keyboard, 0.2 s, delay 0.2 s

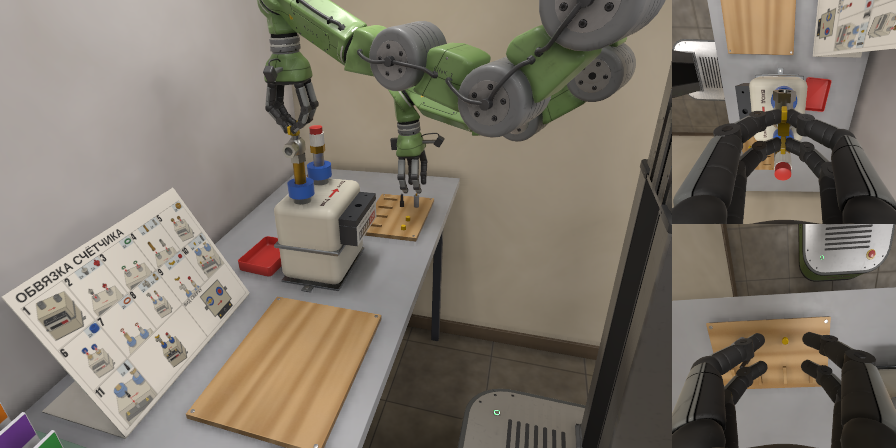R 180 543 1243, 9 100 -2, -38 1 -92, 41, tips 18 -29 147, 18 29 146, -18 28 146, -18 -29 146. L -110 287 1009, 0 100 0, -93 0 36, 0, tips 19 7 144, 18 -8 144, -18 -8 144, -18 7 144. Base. Camera 1370, -3 46 89, 100 7 0

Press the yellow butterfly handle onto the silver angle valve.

L> f3 middle 0 -1 1
